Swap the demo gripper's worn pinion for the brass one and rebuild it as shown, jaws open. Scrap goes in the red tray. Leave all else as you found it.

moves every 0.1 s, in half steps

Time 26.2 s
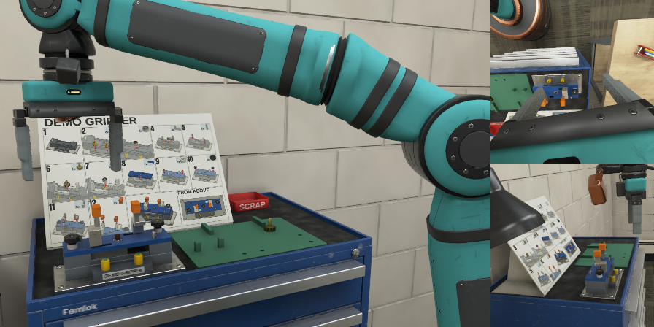C510 R438532398500600500420500440110

R504498501500500500460
R508498511500502500460
R514498528500504500460
R524496556500506500460
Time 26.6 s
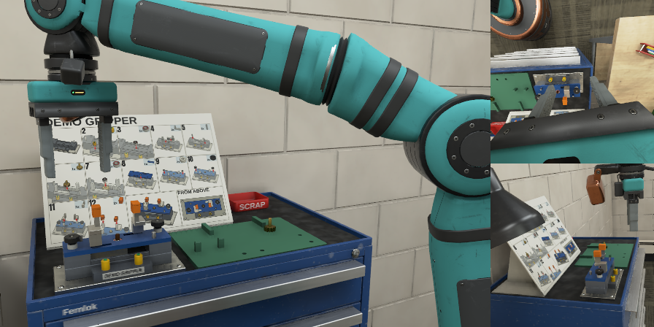C510 R439532401500600500419500442056

R534496580500510500460
R542496597500512500500
R545496604500514500500
R544498606502514500500
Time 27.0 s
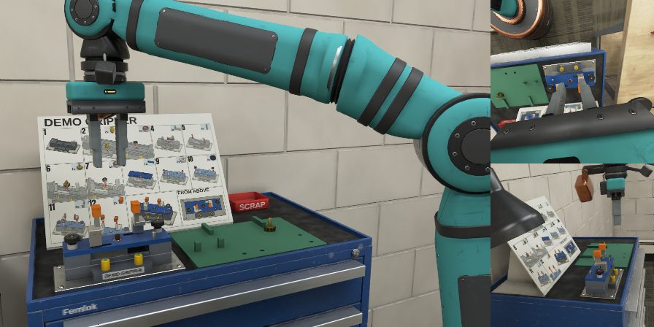C510 R445531418500600499415500448026

R542500606502512500500
R538508595502512500500
R533518578502510500500
R522526552502508500500
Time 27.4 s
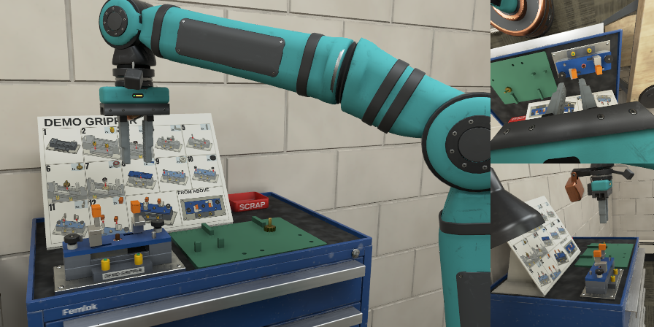C510 R452534434500600500411500454026

R514528526
R506520511
R504510503500502500500
hold
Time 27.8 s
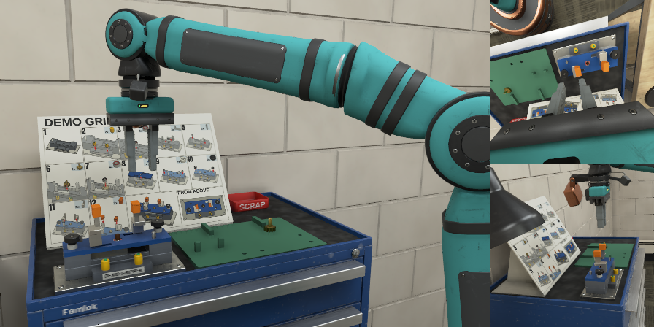C510 R452538437500600500410500456026

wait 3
R504496499
R506494499
hold
hold
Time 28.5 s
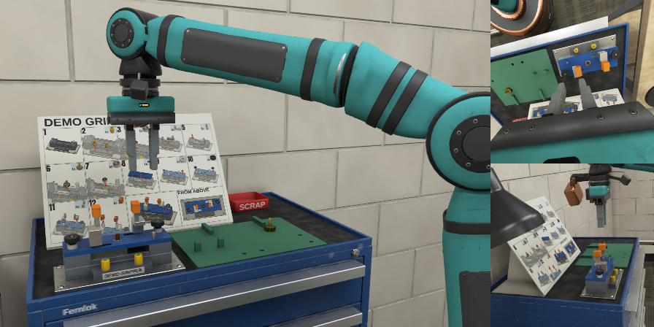C510 R453537436500600500410500456026

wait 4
R495498505
R488504512
R479534519
R477568521
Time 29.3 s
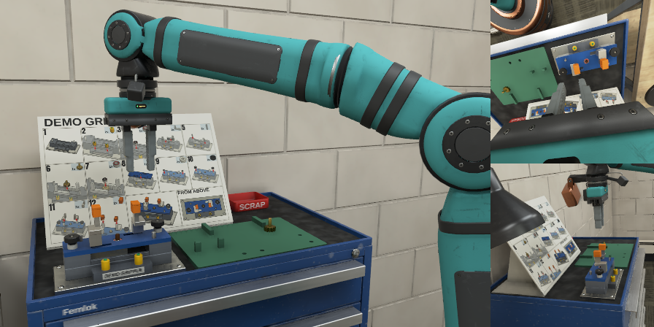C510 R450539438500600500410500456026

R483592516
R493594509
R500582502
R502566500
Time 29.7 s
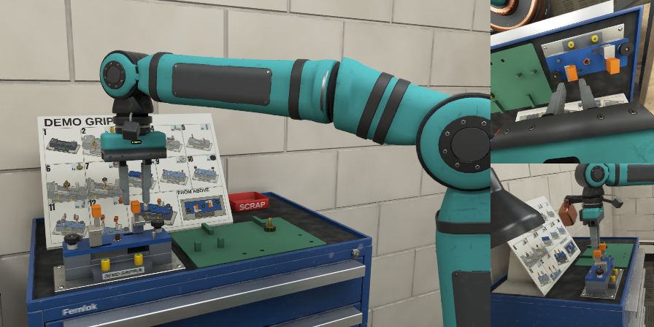C510 R448556440500600500410500456026

R504548501
R504532501
R504516499
hold
